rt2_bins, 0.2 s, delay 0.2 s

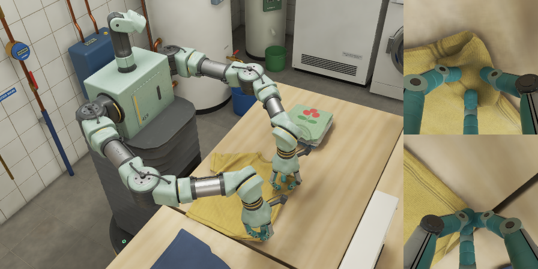R 670 -185 839, 19 7 -98, 34 -94 0, 0, tips 0 -3 146, -1 7 144, -10 -2 147. L 629 47 822, 0 0 -100, 100 -1 0, 27, tips 0 21 147, 19 -10 146, -18 -11 146. Base. Camera 1004 -841 1900, -47 59 -65, 82 56 -9

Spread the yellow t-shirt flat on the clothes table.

0 128 128 128 128 128 128 193 128 128 128 128 128 128 128 128 128 128 128 128 128 128 128 217 128 124 128 125 130 128 131 130 128 128 128 128
